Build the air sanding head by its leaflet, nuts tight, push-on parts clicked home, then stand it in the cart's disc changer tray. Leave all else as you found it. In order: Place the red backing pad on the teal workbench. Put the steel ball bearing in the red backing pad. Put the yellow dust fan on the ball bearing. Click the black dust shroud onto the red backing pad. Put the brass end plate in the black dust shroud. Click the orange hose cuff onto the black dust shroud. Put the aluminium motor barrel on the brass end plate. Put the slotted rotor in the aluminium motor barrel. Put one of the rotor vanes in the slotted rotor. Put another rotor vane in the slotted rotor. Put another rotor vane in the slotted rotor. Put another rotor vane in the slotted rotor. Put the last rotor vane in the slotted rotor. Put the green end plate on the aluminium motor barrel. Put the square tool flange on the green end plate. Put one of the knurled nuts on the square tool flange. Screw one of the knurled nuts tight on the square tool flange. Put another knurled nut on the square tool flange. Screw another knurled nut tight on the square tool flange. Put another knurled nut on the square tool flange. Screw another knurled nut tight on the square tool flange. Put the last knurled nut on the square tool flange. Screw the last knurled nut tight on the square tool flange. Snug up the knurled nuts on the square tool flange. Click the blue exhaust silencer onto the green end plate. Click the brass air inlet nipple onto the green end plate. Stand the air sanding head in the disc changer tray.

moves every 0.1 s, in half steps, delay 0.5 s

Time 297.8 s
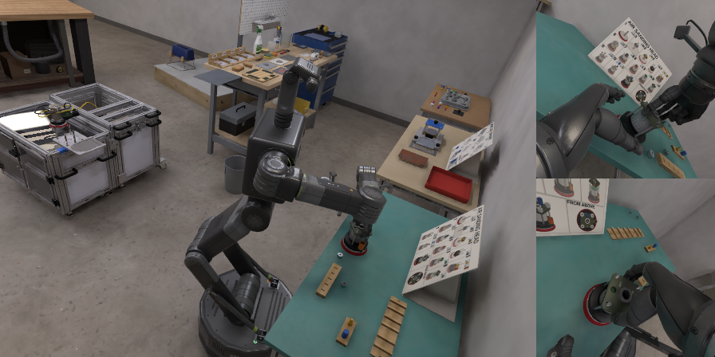C535 R628730513500600499500499400071t515504624i524589626m507590625r490543556l478542551e603666467 L625735538498509400400500502096t515512623i521394624m504394625r487393622l472396602e527731607

R499502498t504515500i499494500m499492500
Rt499500500i500499500m500499500
Rt500499500i500501500m500501500
Rt500499500i500502500m500501500
Rt501499500i500502500m500502500
Rt501498500i500503500m500503500
Rt501492500i500508500m500508500r500498504l500499503
Rt500494500i499506500m499506500r500499504
Rm499503500r500498507l500498506
Rr500500504
Rm500499500r500500503l500500503
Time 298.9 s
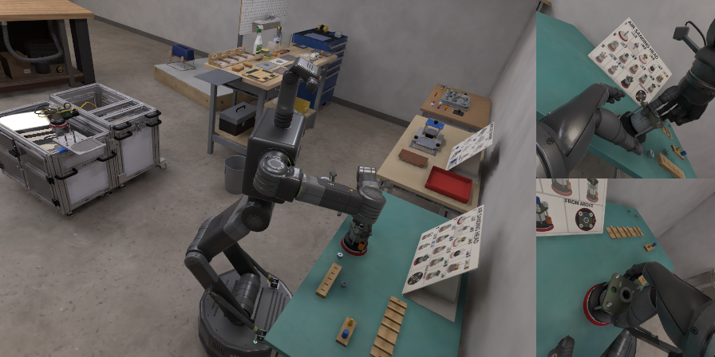C535 R628730513500600499499499400076t514501624i525591625m507593625r490543556l478542551e603666467 L625735538498509400400500502096t515512623i521394624m504394625r487393622l472396602e527731607

Rr500500502l501500502
Rr500500502
hold
Rr500500501l500500501
R501488497t500501500r500499501e502486503
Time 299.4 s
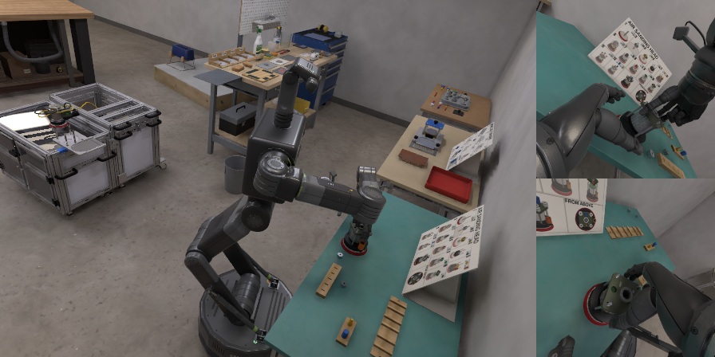C535 R628730513500600500499500400089t515495624i524598625m506599625r490541563l478539557e603666467 L625735538498509400400500502096t515512623i521394624m504394625r487393622l472396602e527731607

R501468497e503464498
R492446488500498500500r500499501e504450488
R477432474500492500500e500430468
R455448453500484500500e492410447
R429488430500474500500e483404437
R420532424501472502500e481446438 L497502485500494500500e492500496
R431564436501478502500e487500450 L493508466500484500500e482502491
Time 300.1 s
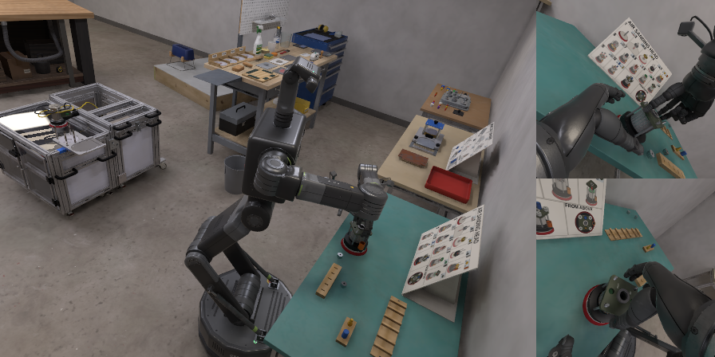C535 R628726512500600500500500400088t515496624i524598625m507598625r490540565l478539559e603663467 L625735538498509400400500502096t515512623i521394624m504394625r487393622l472396602e527731607

R453582457501486502500 L492508450500480500500e483502493
R474588477501492502500 L496504445500482500500e498500501
R490584490499496503500e502566499 L501504441501488502500e517502507
R498566497e501558502 L505500441e525508495
R502540499 L507498447e524510481
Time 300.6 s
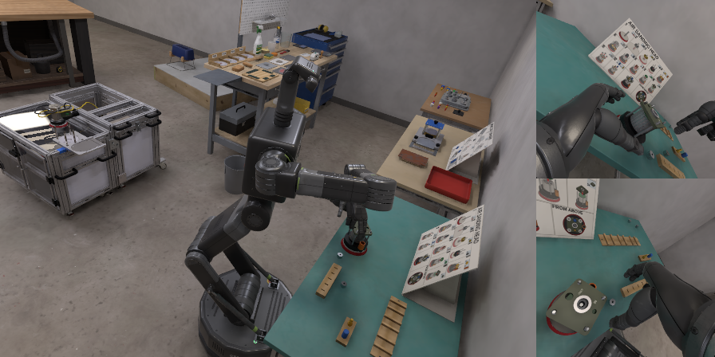C535 R613723498500600500518500402088t515496624i524598625m507598625r490540566l478539559e601644454 L625736536501509400400500499096t515512623i521394624m504394625r487393622l472396602e527730607

R502518499 L506500452e520510476
L506500459e517508479
L503500469e510506479
L502498479
L500500490
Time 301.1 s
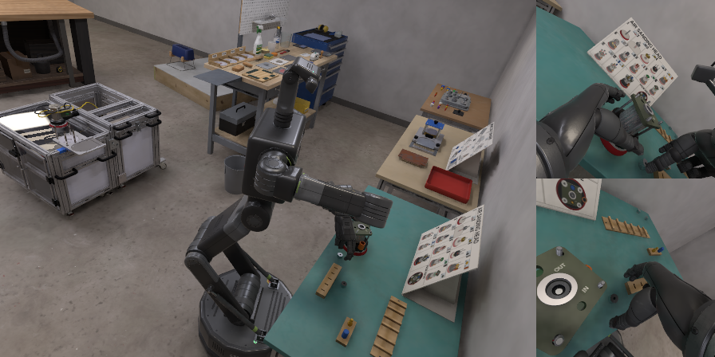C535 R608743494499600500523500403088t515496624i524598625m507598625r490540566l478539559e601657451 L625737521512509401401500488096t515512623i521394624m504394625r487393622l472396602e528731606

hold
hold
hold
hold
L500498500t501494501m500508500r499490497l498496497
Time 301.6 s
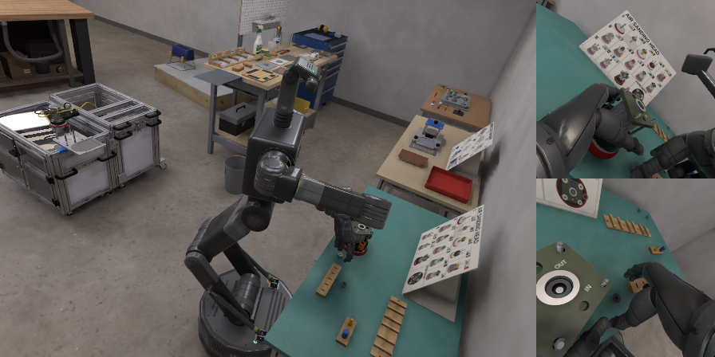C535 R608744493499600500523500403088t515496624i524598625m507598625r490540566l478539559e601659451 L626737513512509401401500488096t515512623i521394624m504394625r487393622l472396602e531733600

Lt503486502i501505501m500517501r499489496l497494496
Lt504472503i501517504m499517501
Lt504465502i503517504m498509503
Lt503471500i502517502m499508503
Lt502474498i502517501m500509502
Lt502469495i501517501m500512501
Lt501468494i500517500m500513500l500499499
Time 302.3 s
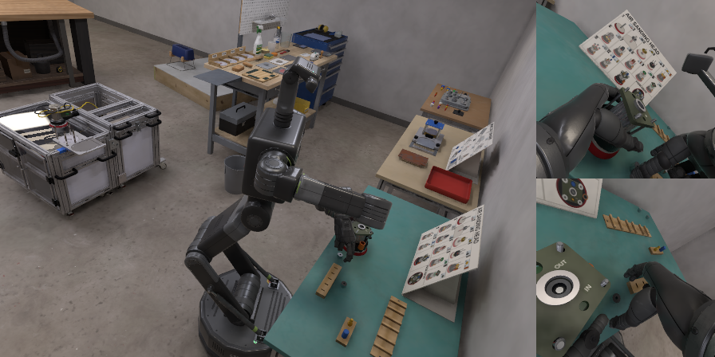C535 R608744493499600500523500403088t515496624i524598625m507598625r490540566l478539559e601659451 L626737513512509401401500488091t516505624i521396625m504402626r487385619l471394601e531733600

Lm500513499
Lt500469494
hold
hold
Rt500507500i500495500m500494500
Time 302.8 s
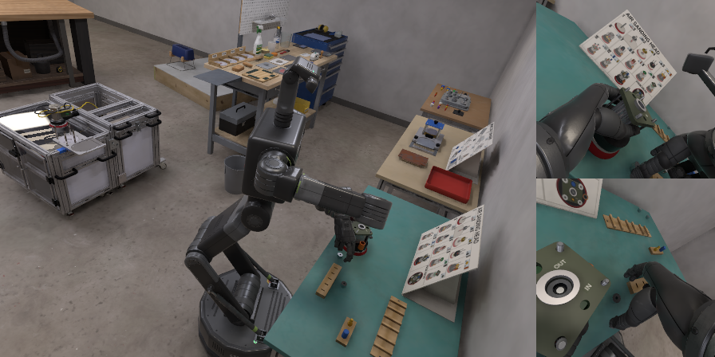C535 R608744494499600500523500403088t515496624i524598625m507598625r490540566l478539559e601659451 L626737513512509401401500488054t520481627i525411628m503413630r487382618l469391599e531733600

Rt500513500i500489500m500489500
Rt500513500i500489500m500488500
Rt500513500i500489500m500488500
Rt500512500i500488500m500488500
Rt500511500i500488500m500488500
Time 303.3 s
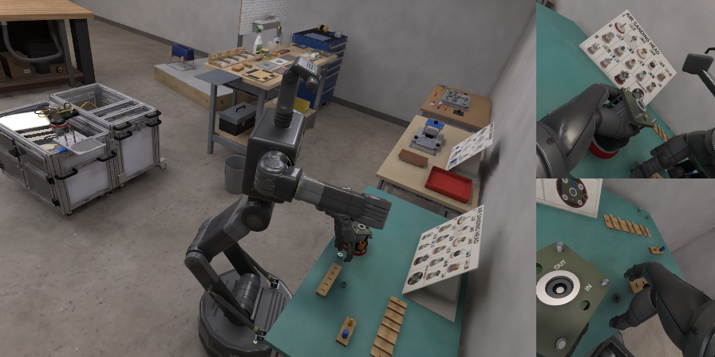C535 R608744494499600500523500403087t515496624i524598625m507598625r490540566l478539559e601659451 L626737513511509401401499488052t520481627i525413628m502414630r487382618l470393600e531733600

Rt500502500i500499500m500499500
Rt501515498i499494499m500493498r500501498l501500499
Rt500501500i500496500m500497500r500501500l501500500
Rt500503500i500497500m500497500
Rt501514496i500491498m499492498r500500499l500500499
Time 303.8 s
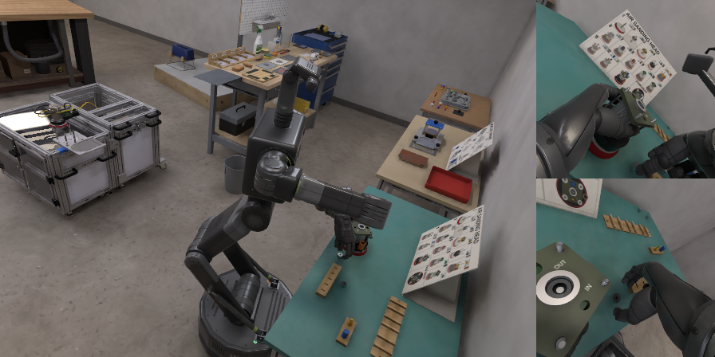C535 R608744494499600500523500403048t515516624i524579626m507579625r490540566l478539559e601659451 L626737513511509401401499488052t520481627i525413628m502414630r487382618l470393600e531733600

Rt500498500i500499500m500500501r500500501l500500501
Ri500501500
Rt499490502m500504501r500500501
Rm500501500
hold
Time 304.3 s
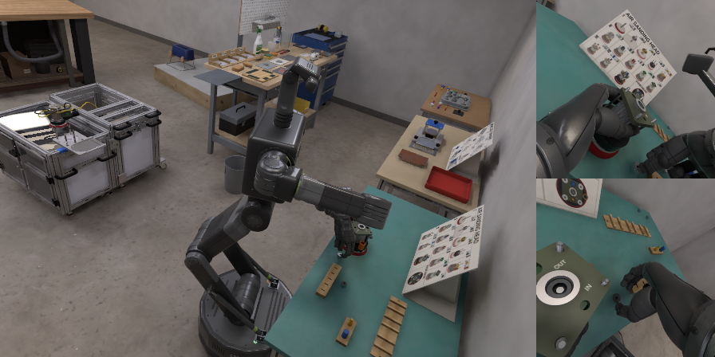C535 R608744493499600500523500403034t515524624i523572625m506572625r490541566l479539559e601659451 L626737513512509401401499488052t519481627i525413628m502414630r487382618l470392600e531733600

hold
R500516500499500498500
R501532502
R501536502
R501526502502498499500
R500514500
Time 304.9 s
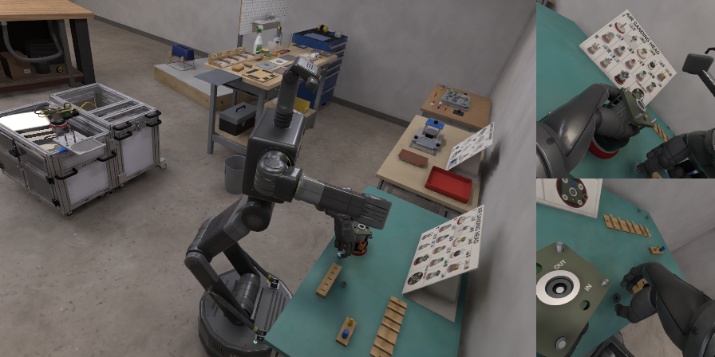C535 R608744494499600500523500403036t515521624i523572625m506572625r490540566l479539560e601659451 L626737513512509401401499488052t519481627i525413628m502414630r487382618l470392600e531733600

hold
hold
hold
Rt500505500i500496500m500494500
R501500497t500511500i500490500m500489500
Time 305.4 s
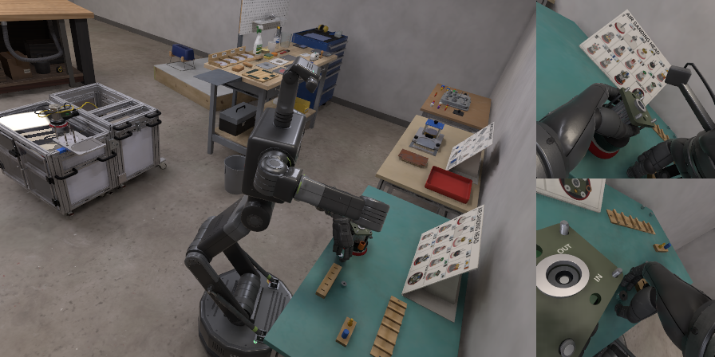C535 R608751494500600500524500403036t515521624i523572625m506572625r490540566l479539560e601663453 L626737513511509401401499488052t519481627i525413628m502414630r487382618l470392600e531733600

Rt500511500i500489500m500489500
Rt501504499i500499500m500498499l500500499
Rt502515495i499494498m500493496r500500497l500500498
Rt503528489i498489496m499487494l500500497
R500498500t504533485i498483494m499482492r500500497
Rt503529487i498485494m499484493r500500497l501501497
Rt501521492i498488496m500487495r500500497
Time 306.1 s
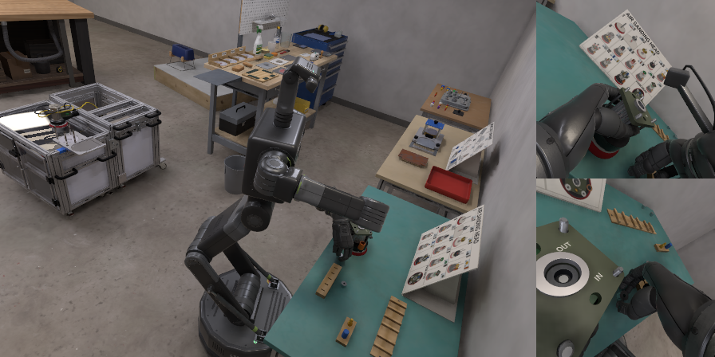C535 R608751494500600500524500403018t515530624i524563625m506563626r490540566l479539560e601663453 L626737513512509401401499488052t519481627i525413628m502414630r487382618l470392600e531733600

Rt501519493i498489497m500488495r500500497l501501498
Rt501518493i498490497m500489495r500500497l500500498
Rt500517494i499491497m499490495l500500498
Rt500515495i499492497m499491496r500501497l500500498
R500490500t500513496i499493498m499492497l500501498
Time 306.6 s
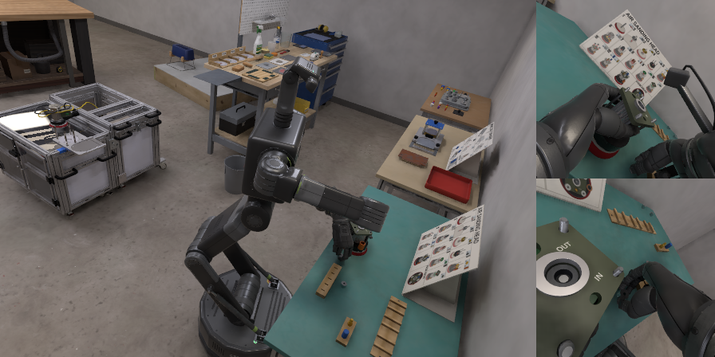C535 R608751494500600500524500403013t516535623i524562625m506562625r490540563l479540556e601663453 L626737513512509401401499488052t519481627i525413628m502414630r487382618l470391599e531733600

R500476500i499494498
R500450500r500501499l500501499
R500418500
R505396504500492500500
R518386509500478500500t500515495r499501499
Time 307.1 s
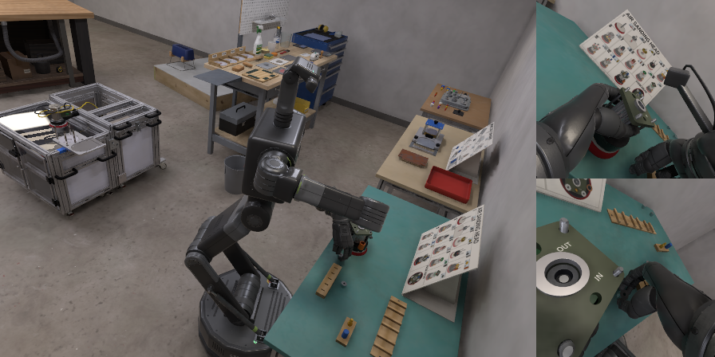C535 R608751494500600500524500403014t515533624i524562625m506562625r490541558l479541553e601663453 L626737513512509401401499488052t519481627i525413628m502414630r487382618l470391599e531733600

R536396517498460501500t501518493i498492497m500491496
R550420524498442501500t501516495i499493498m500492497
R558444528500432500500t501514495i499494498
R559460525500430500500t501516494i499493497m500491496
R559470525500428500500t501519493i498491497m500490495
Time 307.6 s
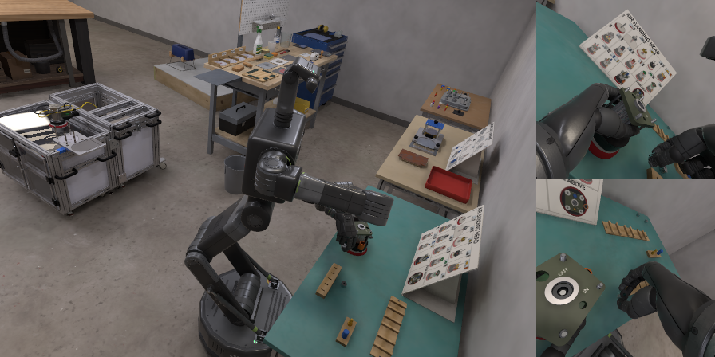C535 R609735494501600500526500404014t515533624i524561625m505562625r490542557l478542551e600653451 L626737513512509401401499488052t519481627i525413628m502414630r487382618l470391599e531733600

R559478525502428499500t502521492i498490497m500488495
R558494523502434499500t502524490i498488496m500487494
R550516519502442499500t502526490i498487496m500486494
R536534514502458499500t502525490
R517540507502480499500t502524491i498488496
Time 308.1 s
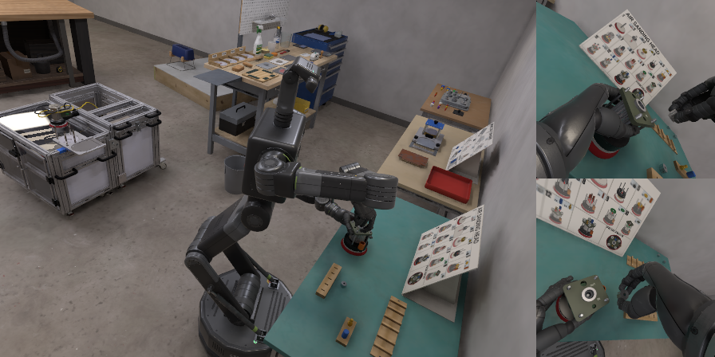C535 R622716501500600500571500429014t515533623i524562624m506562625r489542556l478542551e597636447 L626737513511509401401499488052t519481627i525413628m502414630r487382618l470391599e531733600

R506530501t502522492i498489496m499487495
R500516500t501518494i499491497m499490496
Rt500512496i499494498m500493497r500501499l500500499
Rt500511497i499495498
Rt500510497m500494497
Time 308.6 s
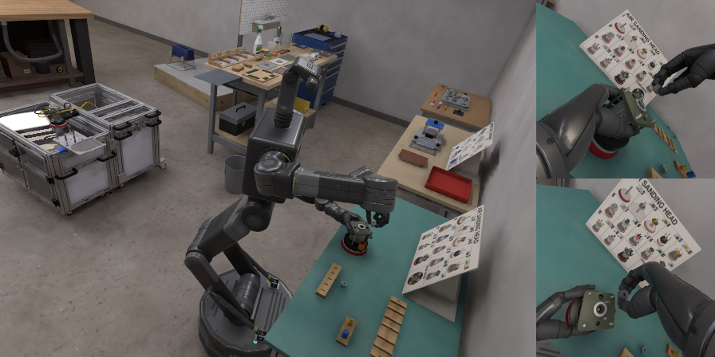C535 R635716506500600500597500477013t515534623i524561625m506562625r489542556l478542551e595636441 L626737513512509401401499488052t519481627i525413628m502414630r487382618l470391599e531733600

Rt501510497i499496499
Rt501512497m500494498
Rt501513496i499495498
Ri499494498m500493497
R500498500500498500500t501512496
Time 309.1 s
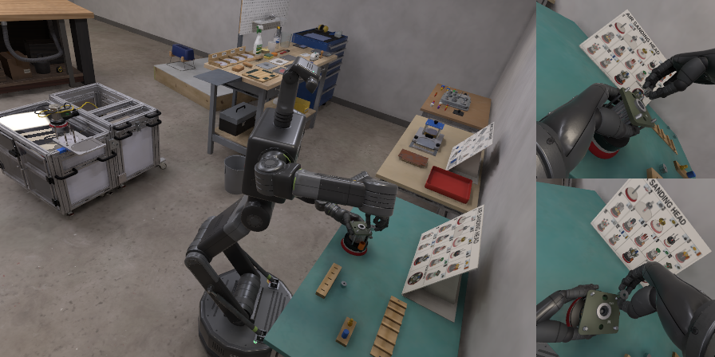C535 R636720507500600500598500479014t514533624i524561625m506562625r490543555l478542551e595639442 L626737513512509401401499488052t519481627i525413628m502414630r487382618l470391599e531733600

hold
R499498498500500500500
Rt501513496
R497500499t501514496
R497504499
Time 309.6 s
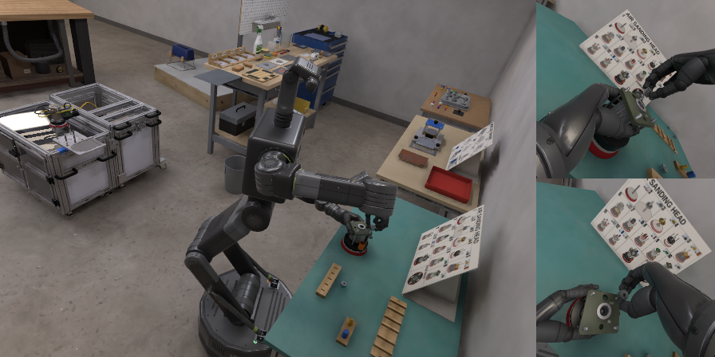C535 R636720507500600500598500479014t514533624i524561625m506562625r490543555l478542550e595639442 L626737513512509401401499488052t519481627i525413628m502414630r487382618l470391599e531733600

R499506498
R501506497
R500508500
R500508500
hold
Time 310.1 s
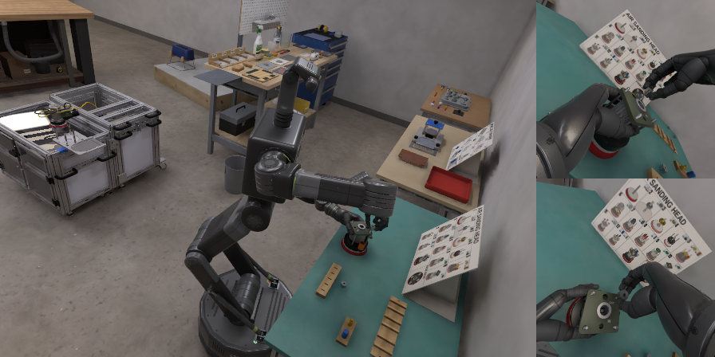C535 R635721507500600500598500479014t514533624i524561625m506562625r490543555l478542550e595639441 L626737513512509401401499488052t519481627i525413628m502414630r487382618l470391599e531733600

hold
Rt502513496
hold
hold
hold
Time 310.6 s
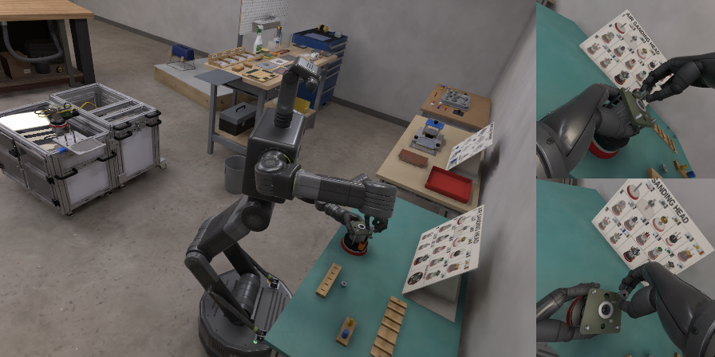C535 R635723507500600500598500479014t514533624i524561625m506562625r490543555l478542550e596640442 L626737513512509401401499488052t519481627i525413628m502414630r487382618l470391599e531733600

hold
hold
R499500498
R499504498
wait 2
Rt501514496i499493498
Rt501513496i499494498m500493498
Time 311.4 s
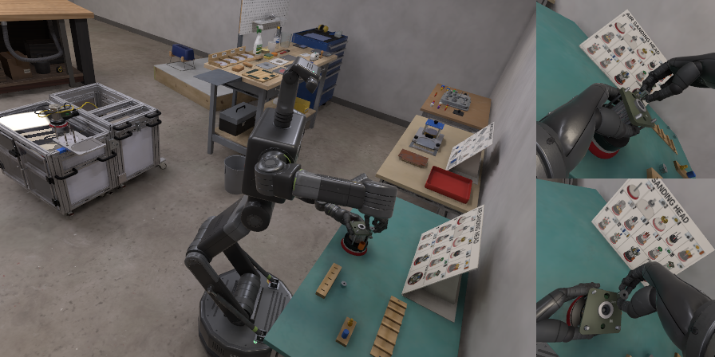C535 R635723507500600500598500479014t515533624i524561625m506562625r490543555l478542550e596640442 L626737513512509401401499488052t519481627i525413628m502414630r487382618l470391599e531733600

hold
R500498500t501512496
hold
Rt501511496
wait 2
R500500500500546500500t501513496
R502504499501592502500e530520572
R503504501498612501500t502516496i498493498m499492497
R501502502498614501500t502518494i498492497m499491496
R500502500500614500500t503521493m499490496
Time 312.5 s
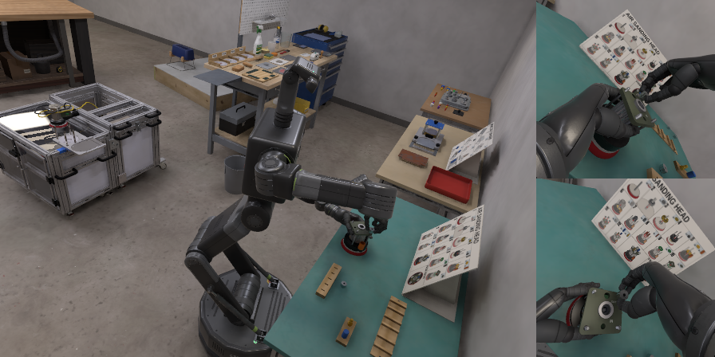C535 R635724506500600500598500479014t515532624i524561625m506562626r490543555l478542550e596641442 L626737513512509401401499488052t519481627i525413628m502414630r487382618l470391599e531733600

R500502500500614500500i499492497
R500502500500612500500t503519493e507576541
R500502500501614502500
R499504498501616502500e501542533
R499502498498614501500e501514533
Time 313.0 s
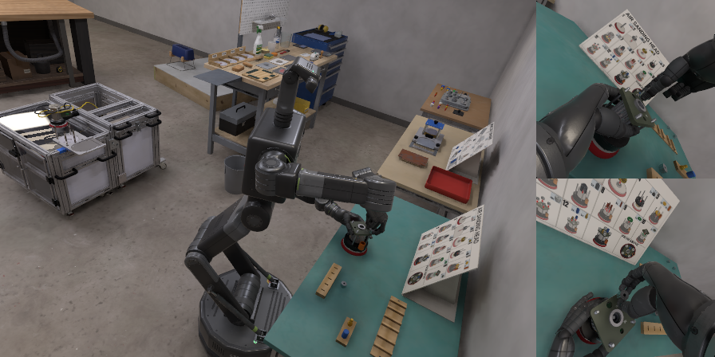C535 R636724507500600500559500419014t514532624i523561624m506561625r490543555l478542550e602646457 L626737513511509401401499488052t519481627i525413628m502414630r487382618l470391599e531733599

R499502498500614500500
R499502498500612500500
R498502497503612501500
R498502497503612501500e495514455
R499502498502614499500e496498437
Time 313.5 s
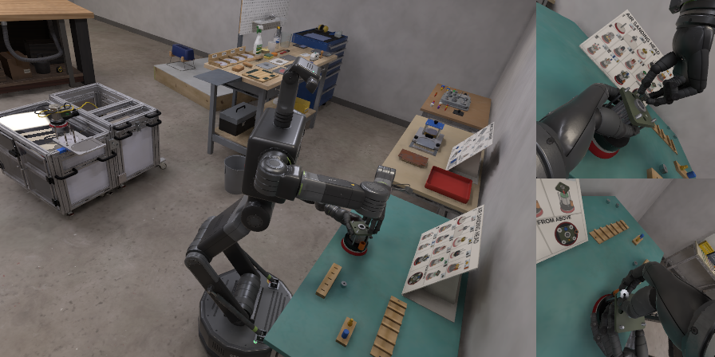C535 R636724507501600500460501408013t514533624i524561624m505561625r490543555l478542550e604660469 L626737513512509401401499488052t519481627i525413628m502414630r487382618l470391599e531734599

R499502498500608500500
R499500498501568502500
hold
R498502501502504499500
hold
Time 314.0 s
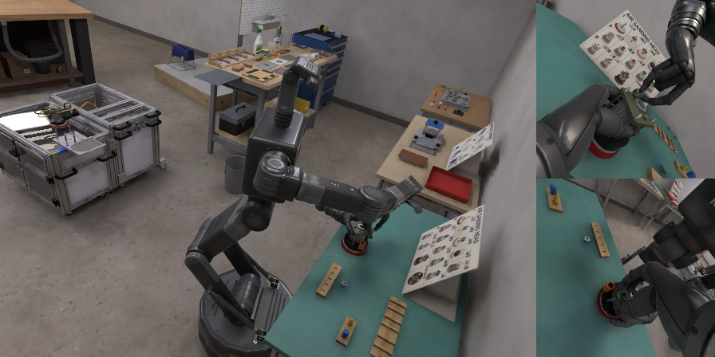C535 R636724506500600500401500487013t515533624i524561624m505561625r490543555l478542550e603665466 L626737513512509401401499488052t519481627i525413628m502414630r487382618l470391599e531733600

hold
Rt501515495i499493498m500493497
Rt500505499i500498500m500498499
Rt500499500i500501500m500501500
Rt500499500i500502500m500501500
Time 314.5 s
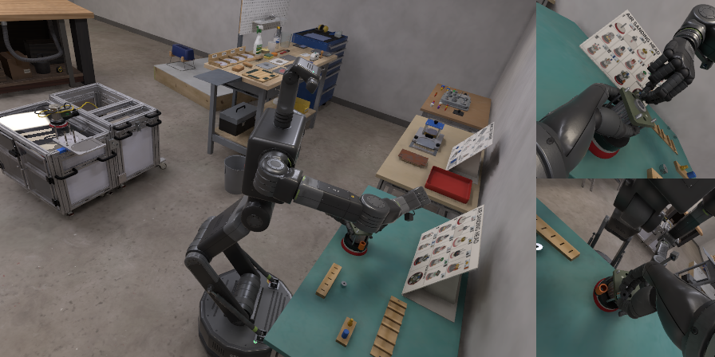C535 R636724506499600500407500537013t515533624i524561624m505561625r490543555l478542550e601665456 L626737513512509401401499488052t519481627i525413628m502414630r487382618l470391599e531734599

Rt500499500i500502500m500502500
Rt500499500i500502500m500503500
R499498498t500498500i500503500m500503500
Rt500497500i500501500
Rt500498500
Rm500502500r500498504l501499503
R499498498500492500500i500501500r500499503l500499503
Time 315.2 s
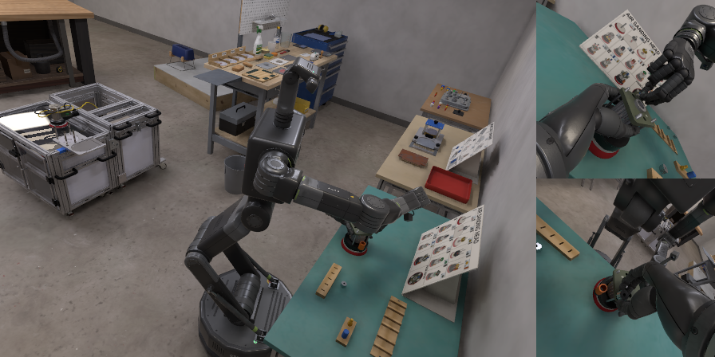C535 R636724506500600500407500538018t515530624i524563625m505562625r490543555l478542550e601665456 L626737513512509401401499488052t519481627i525413628m502414630r487382618l470391599e531734599

R499500498500456500500t500499500i500502501m501502500r500498507l501498506
R500500500500416500500r500499504l500499503
R499498503500396500500
R498496501499392498500r500500502l500500502
R497498499499390498500
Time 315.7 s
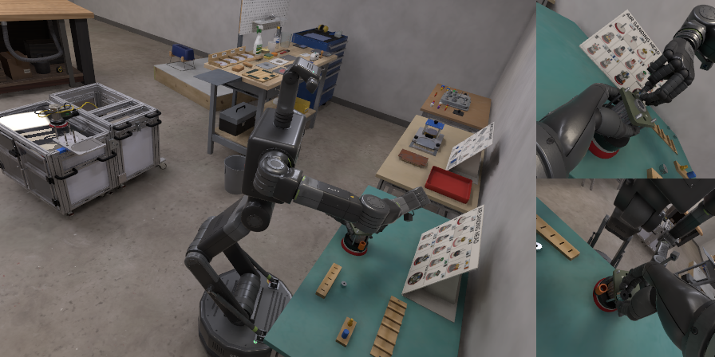C535 R636724506500600500407500537023t515527624i524565625m505565625r490543556l478542551e601665455 L626737513512509401401499488052t519481627i525413628m502414630r487382618l470391599e531734599

R497498499498390501500r500500502
R497498499498392501500r500500502l501500502e501486504
R497498499500392500500i500501500r500500502e500496486
R499498498500394500500e497496468
R499498498500392500500l500499501e496500459
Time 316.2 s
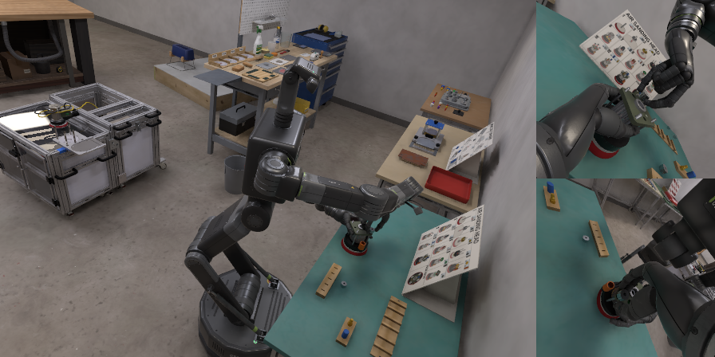C535 R636725506500600500405501469026t515527624i524567626m506567625r490541562l478540556e603662468 L626737513512509401401499488052t519481627i525413628m502414630r487382618l470391599e531734599

R498498497500392500500
R497498499500394500500
R497498499499392498500
R499498498500392500500e483468434
R499500498500394500500
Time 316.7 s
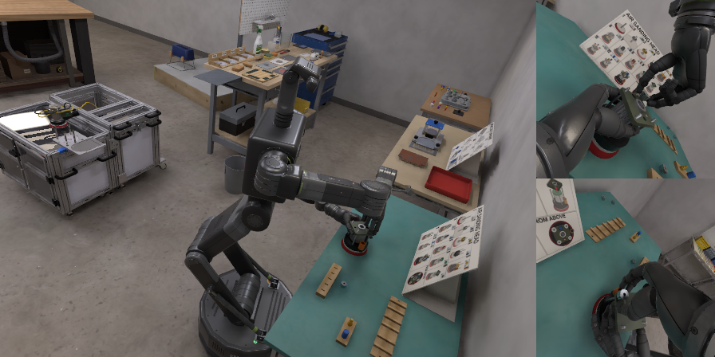C535 R636724507500600500475500403026t515527624i524567626m506567625r490541565l479540559e604659467 L626737513512509401401499488052t519481627i525413628m502414630r487382618l470391599e531733599

R498500497500394500500
R498498497500394500500
R501498497501392502500
R502498499501394502500
R501498497503396501500
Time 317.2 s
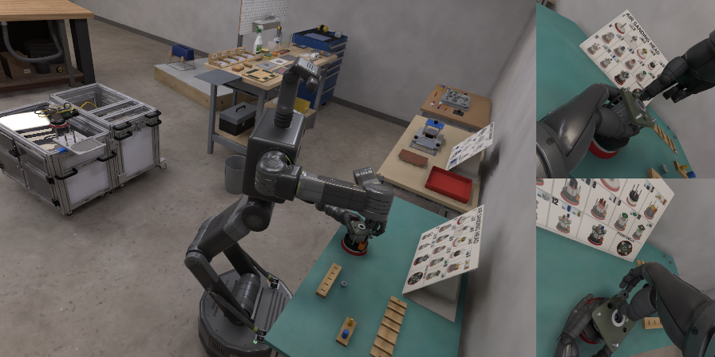C535 R636724507500600500568500426026t515527624i524568626m506567625r490541566l478539560e601652453 L626737513512509401401500488052t519481627i525413627m502414630r487382618l470391599e531734599

R501498497503410501500e471466464
R502498499503428501500
R503498501501438502500
R504498499502456499500
R504496499502478499500
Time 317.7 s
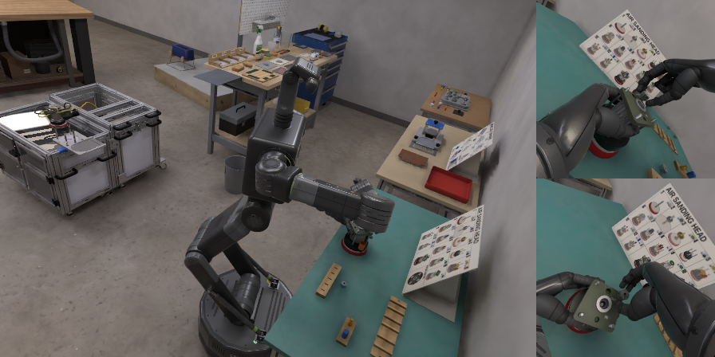C535 R635725506499600499599501516026t515527624i524568626m506567625r490541566l478539560e592645432 L626737513512509401401499488052t519481627i525413627m502414630r487382618l470391599e531734599

hold
hold
Ri500499500m500499500
Rt500504500i500494500m500495500
hold
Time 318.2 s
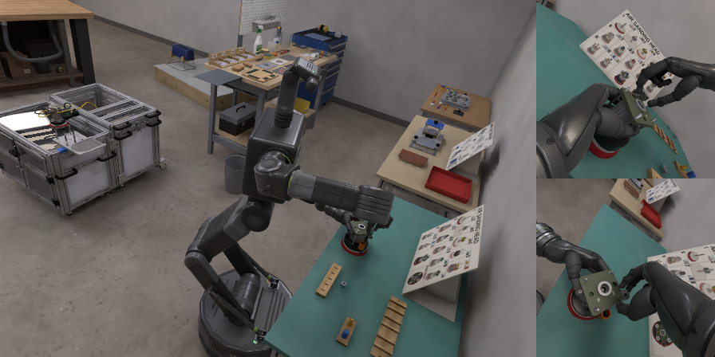C535 R635724506500600499568500573026t515527624i524568626m506567625r490541566l478539560e588635430 L626737513512509401401499488052t519481627i525413627m502414630r487382618l470391599e531733600

Rt500504500i500494500m500495500
Rt500504500m500499500
Rt500499500
Rt502513496i498492497m499493497r500500499l501501498
Rt503523491i497487495m499487494r500500497
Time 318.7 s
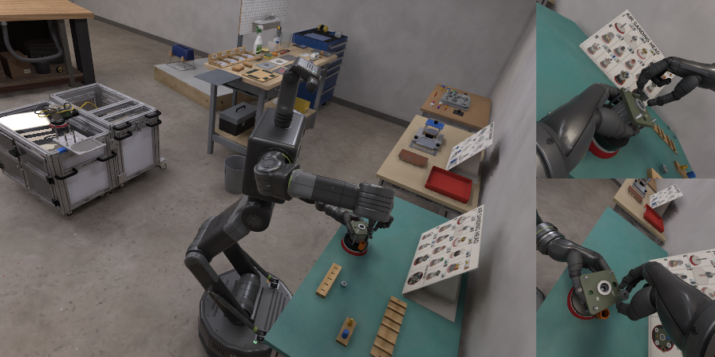C535 R636724506500600500567500575021t515528624i524564626m506564625r490541566l478539560e588634430 L626737513512509401401499488052t519481627i525413627m502414630r487382618l470391599e531733599

Rt502518494i498490496m500491496l501501497
R497498499500516500500m500492497r500500497e498520490
R497498499500544500500t501516495r500500497l501500498e494558470
R499496498500564500500t501515495l500500498
R499496498501578497500t503518494i498490497m500490496r500500497l500500498
R499498503499592498500t503519494l500500498
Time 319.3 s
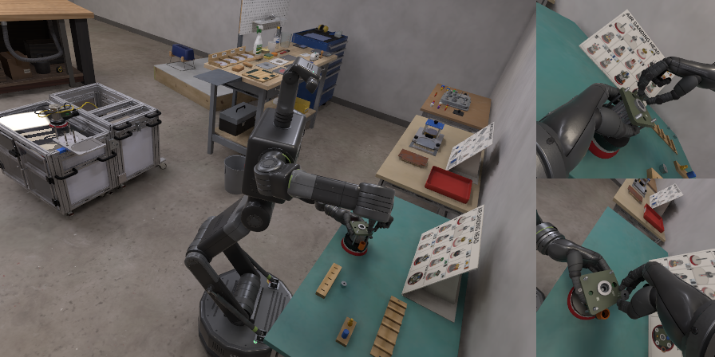C535 R636725506499600500567500575014t515532623i524560625m506561625r490541564l479540558e588634430 L626737513512509401401499488052t519481627i525413627m502414630r487382618l470391599e531734599

R499498503499604498500t504519493i498489496m500489495r500501497l500501498
R501498502500608500500t503518494m499490496l500501498
R500498500500610500500t503517494i498490496r500501498l500501498
R500498500498610501500t503516494i498491497m499491496r500501498l500501498
R500498500498608501500t503515495i498492498m500492497
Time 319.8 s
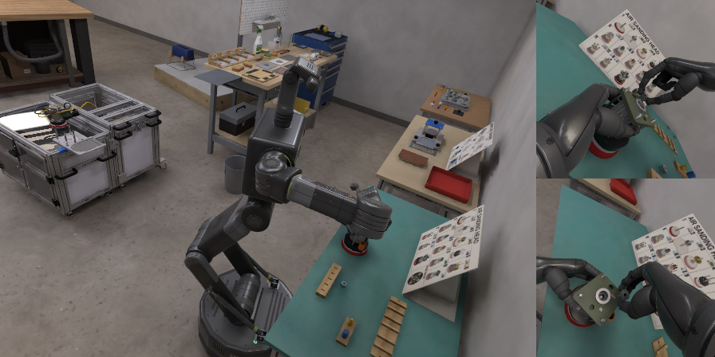C535 R635724506500600500594500533014t514532624i524560625m506562625r490541560l479540555e588645427 L626737513511509401401500488052t519481627i525413627m502414630r487382618l470391599e531733600

R498498501498608501500m500493497r500501499e526524584
R498498501498606501500t503516495e522488584
R498498501498608501500t503515496e517472581
R498498501500608500500t503514496e511520561
R498498501500606500500m500493497
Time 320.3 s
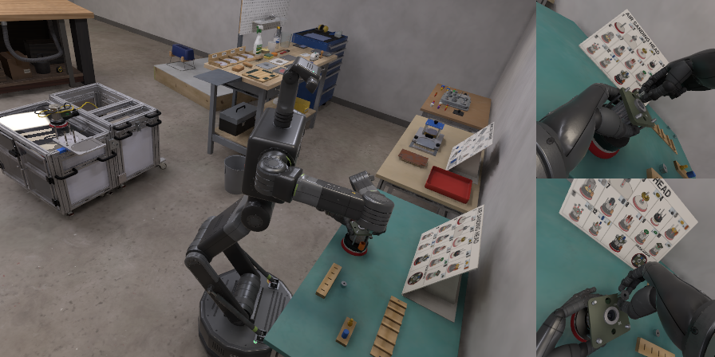C535 R636724506500600501580500439014t514532624i524560625m506561625r490542556l478542551e598654445 L626737513511509401401499489052t519481627i525413627m502414630r487382618l470391599e531733600

R499500498501608502500t502512496i499492497m500494497e502532535
R499500498500606500500m500494498e502510530
R499498498500608500500t502511497m500495498
R499498498500608500500t502513496m500494498e499516503
R499500498500608500500t502514496i498492497
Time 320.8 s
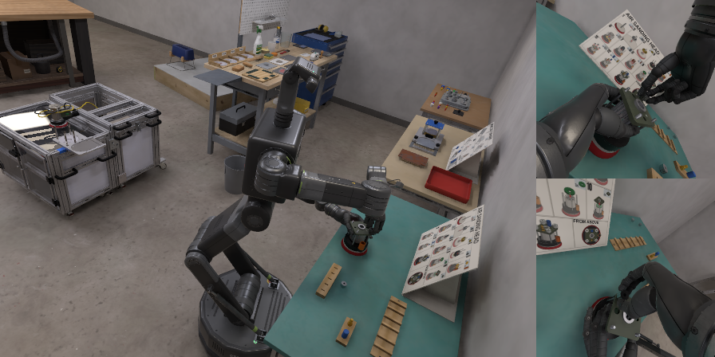C535 R636724506500600500493500400014t515532624i524561626m506561625r490543556l478542551e603656464 L626737513512509401401500488052t519481627i525413627m502414630r487382618l470391599e531733599

R499498498502606499500
R499498498502608499500e495506447
R499500498500608500500
R499498498500588500500
R499498498501548502500
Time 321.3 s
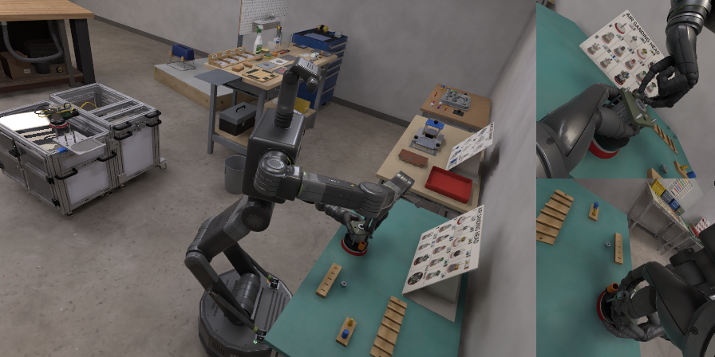C535 R636724506500600500413499451014t514532624i525560625m506561625r490543556l478542551e604662470 L626737513512509401401500488052t520481627i525413627m502414630r487382618l470391599e531734599

hold
hold
Rt503511497i498494498m500495498
Rt501504499i499498499m500498499
Rt500499500i500501500m500501500
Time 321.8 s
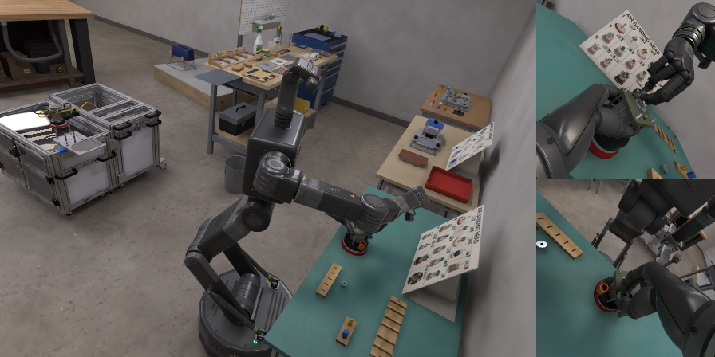C535 R636724506500600500407500536014t514532624i524560625m506561625r490543556l478542551e601665457 L626737513512509401401500488052t519481627i525413627m502414630r487382618l470391599e531734599

Rt500499500m500501500
Rt500498500i500501500m500502500
Rt500498500i500502500m500502500
Rt500496500i500504500m500504500
Rt500498500
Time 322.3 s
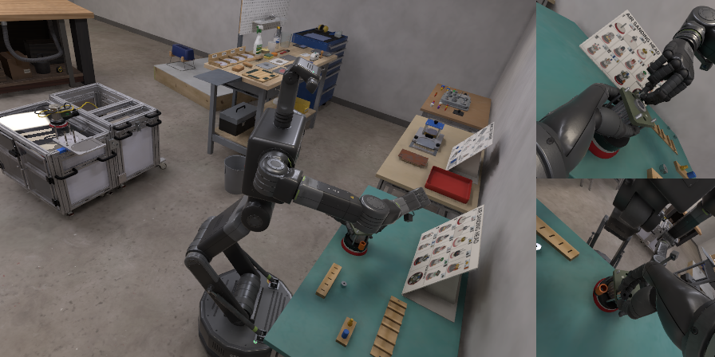C535 R636724506499600500408499538016t514531624i524561625m506562625r490543556l478542551e601665455 L626737513512509401401500488052t519481627i525413627m502414630r487382618l470391599e531734599

Ri500504500m500503500r500500503l500498504
Rt501500500r500499504l500499503
R499498498500494500500i499501500r500498507l501498505
R497500499501460497500r500499504l501500503
R498498501501420497500r500500503l500500503
R499498503500396500500r500500502l500500502
R499498503498392501500
